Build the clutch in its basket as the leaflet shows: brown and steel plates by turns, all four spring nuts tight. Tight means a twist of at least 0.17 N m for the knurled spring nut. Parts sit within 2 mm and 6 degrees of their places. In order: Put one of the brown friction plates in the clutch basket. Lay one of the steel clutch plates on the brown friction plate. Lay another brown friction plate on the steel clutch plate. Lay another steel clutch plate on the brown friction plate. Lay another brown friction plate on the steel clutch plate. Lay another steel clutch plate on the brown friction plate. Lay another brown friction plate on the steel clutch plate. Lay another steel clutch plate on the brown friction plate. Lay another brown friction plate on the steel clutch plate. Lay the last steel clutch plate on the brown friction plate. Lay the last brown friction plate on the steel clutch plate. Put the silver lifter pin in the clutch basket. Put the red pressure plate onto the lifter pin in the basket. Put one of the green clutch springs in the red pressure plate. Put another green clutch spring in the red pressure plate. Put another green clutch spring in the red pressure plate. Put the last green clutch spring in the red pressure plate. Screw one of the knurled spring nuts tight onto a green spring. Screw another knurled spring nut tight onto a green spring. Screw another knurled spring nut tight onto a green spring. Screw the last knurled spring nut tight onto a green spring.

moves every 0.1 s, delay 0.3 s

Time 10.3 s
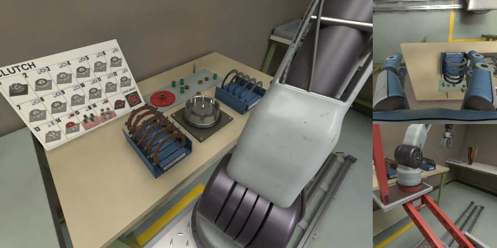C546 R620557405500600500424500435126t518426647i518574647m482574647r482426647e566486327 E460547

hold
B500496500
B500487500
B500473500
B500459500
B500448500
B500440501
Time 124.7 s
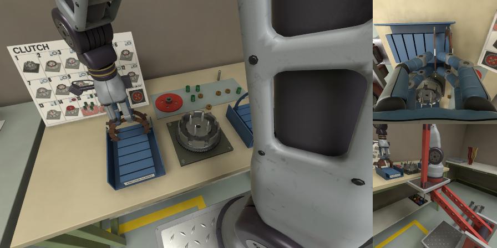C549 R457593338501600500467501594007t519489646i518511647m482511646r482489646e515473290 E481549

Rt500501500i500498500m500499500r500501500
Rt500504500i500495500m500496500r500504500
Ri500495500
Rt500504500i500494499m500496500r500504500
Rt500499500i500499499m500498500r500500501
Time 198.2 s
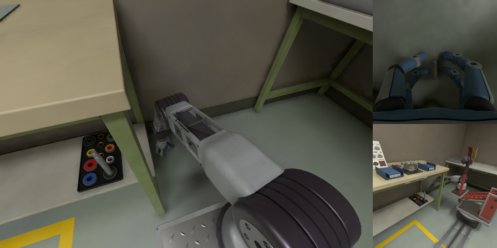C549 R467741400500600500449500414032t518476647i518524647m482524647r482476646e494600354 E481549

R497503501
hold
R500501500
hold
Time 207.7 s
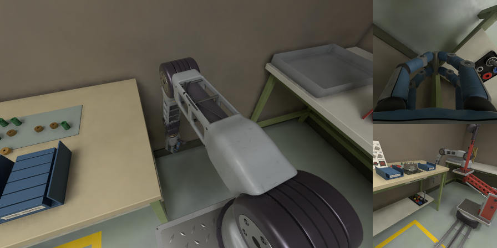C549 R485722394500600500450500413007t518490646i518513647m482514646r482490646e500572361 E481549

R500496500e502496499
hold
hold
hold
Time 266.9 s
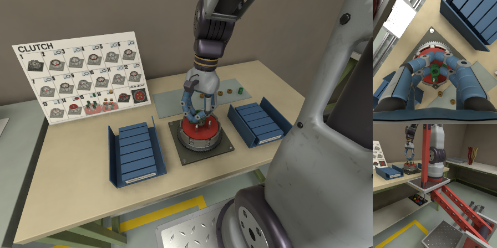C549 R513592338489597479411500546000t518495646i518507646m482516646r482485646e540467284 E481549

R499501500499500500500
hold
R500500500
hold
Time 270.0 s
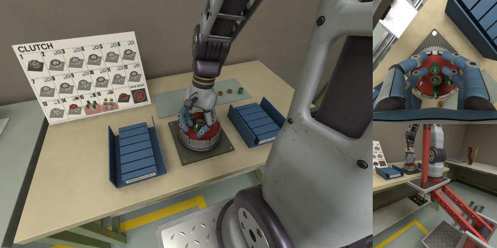C549 R513600337489597478410500544029t518477646i518523646m482523647r482477647e538469289 E481549

R535498542500486500500
R537498545500486500500
R537499547500485499500
R537499547500484499500
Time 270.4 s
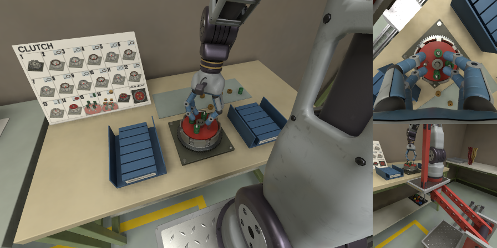C549 R522595348492597477405500532033t518475646i518525646m482525647r482475647e540470296 E481549

R537500546501484499500
R536501545501485499500
R534505543500486499500
R532510541500487500500
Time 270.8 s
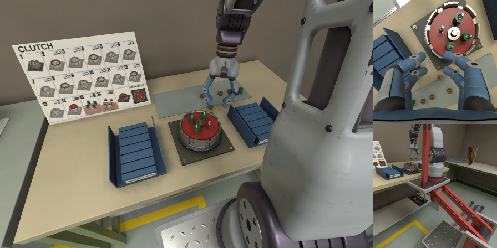C549 R537595366497597475401500511034t518475646i518525646m482525647r482475647e543476310 E481549

R531516539501489500500
R530519538501490499500
R530521538501490499500
R531522538500490500500
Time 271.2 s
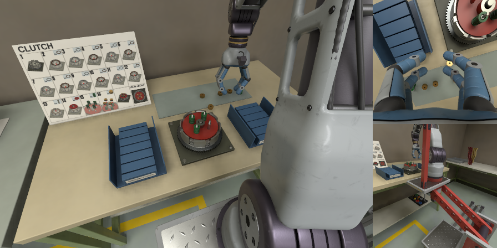C549 R550597384501597475400499492034t518475646i518525646m482525647r482475647e548483323 E481549

R531521538500490500500
R530519537501491500500
R525515529501492499500
R519511521501494499500
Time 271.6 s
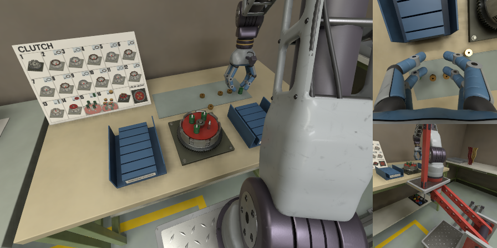C549 R561604397504597476402499480034t518475646i518525646m482525647r482475647e551491334 E481549

R510507511
hold
hold
hold
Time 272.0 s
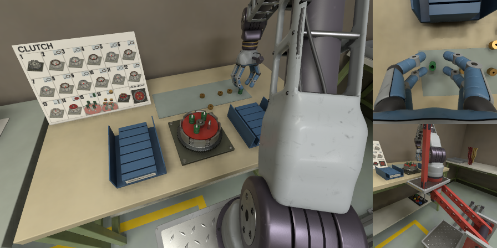C549 R572611410508597477405500469034t518475646i518525646m482525647r482475647e556502345 E481549

hold
R500504499
R500509498
R500514498500499501500
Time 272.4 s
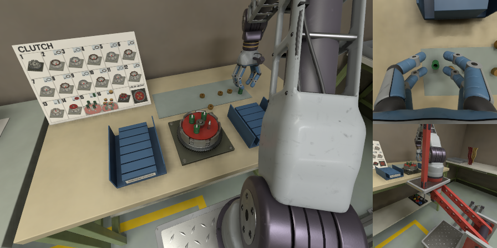C549 R572612411508597477405500469034t518475646i518525646m482525647r482475647e556502344 E481549

R500517499
R500516499
R500513500
R500506500
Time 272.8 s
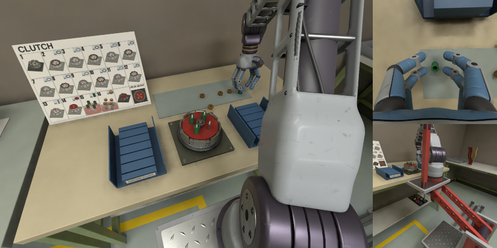C549 R572617410507597477405499468034t518475646i518525646m482525647r482475647e557504346 E481549

R500503500
hold
Rt500503500i500497500m500496500r500503500
Rt500505500i500496500m500495500r500505500
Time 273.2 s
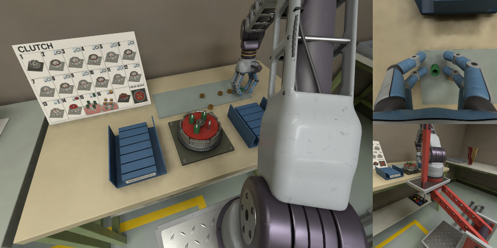C549 R572620410507597477405499468034t518475646i518525646m482525647r482475647e557505347 E481549

Ri500496500m500495500
Rt500505500i500496500m500495500r500505500
Rt500504500i500496500m500495500r500505500
Rt500504500i500496500m500495500r500505500
Rt500504500i500496500m500495500r500505500
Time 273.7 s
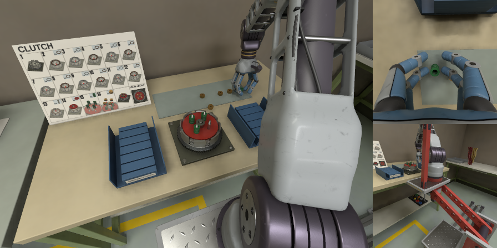C549 R572620410507597477405499468024t518480646i518521646m482520647r482480647e557505347 E481549

Rt500504500i500496500m500495500r500505500
Rt500504500i500496500m500500499r500500499
Rt500504500i500496500m500500499r500500499
Rt500504500i500496500
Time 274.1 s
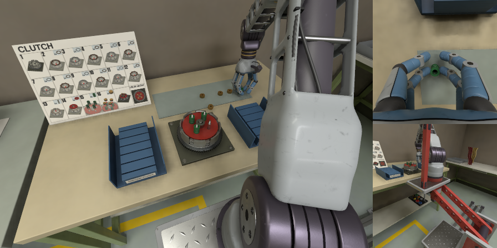C549 R572620410507597477405499468015t518486646i518516646m482516647r482483647e557505347 E481549

Rt500504500i500496500
Rt500504500i500496500
Rt500504500i500496500
Rt500504500i500496500
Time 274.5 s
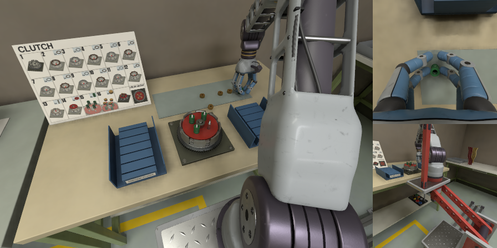C549 R572620410507597477405499468005t518490646i518512646m482517647r482482647e557505347 E481549

Ri500496500
Rt500501500i500498500
Rt500503498i500495497m500494498r500506498
Rt500506496i500490495m500489496r500511496
Rt500509496i500487494m500486495r500513495
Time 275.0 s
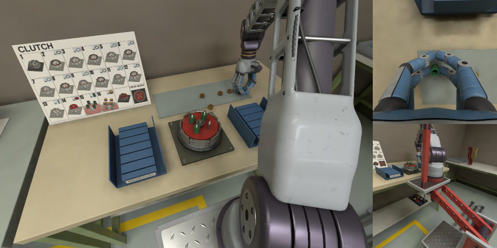C549 R572620410507597477405499468000t518494647i518508647m482517647r482482647e557505347 E481549

Rt500508496
Rr500512496
hold
R500499500
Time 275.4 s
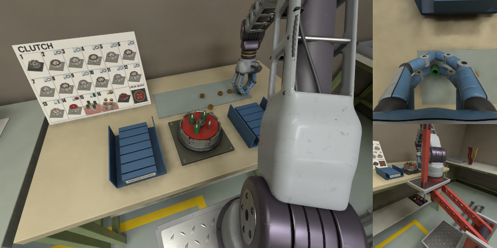C549 R572620410507597477405499468000t518495646i518507646m482515646r482484646e557505347 E481549

R500494500
R499488498
R495480491500497500500
R489474483500494500500
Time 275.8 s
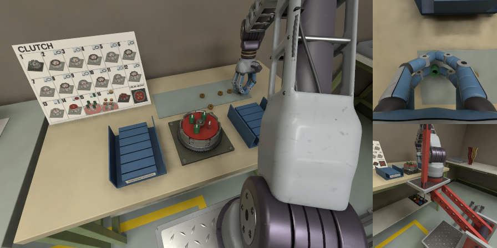C549 R572619410507597477405499468000t518495646i518507646m482515646r482484646e557505347 E481549

R483469473500491499500
R478468466500489500500
R476467462500488500500
R475468463499488500500
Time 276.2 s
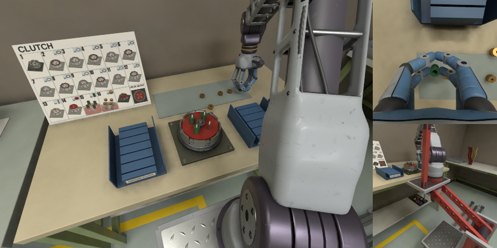C549 R570611405509597478407500463000t518495646i518507646m482515646r482484646e555500342 E481549

R474470462499488500500
R472473461499487500500
R471480458500486500500
R469489455499485500500
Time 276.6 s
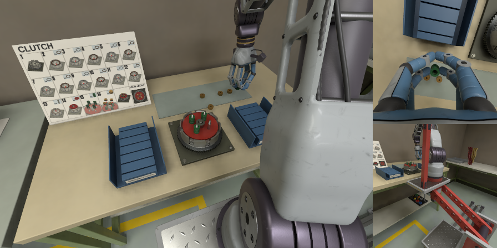C549 R559597388513597480416500446000t518495646i518507646m482515646r482484646e547483323 E481549

R469495453499485500500
R468499454499485500500
R470500455500485501500
R471500455500485501500
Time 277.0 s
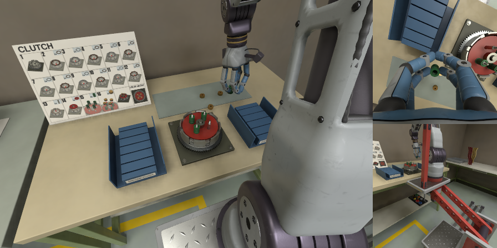C549 R548591373517597483427500432000t518495646i518507646m482515646r482484646e543476310 E481549

R472500456500486500500
R473501459499487500500
R479502466499489500500
R485501475499492501500
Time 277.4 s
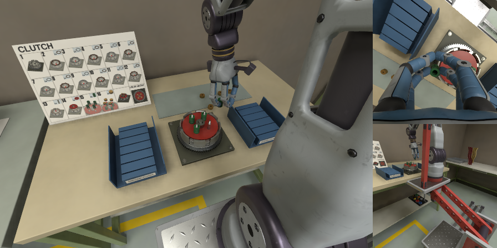C549 R535591352520597488445501417000t518495646i518507646m482515646r482484646e539469290 E481549

R492501487
R496500495
R499500499500500500500
hold
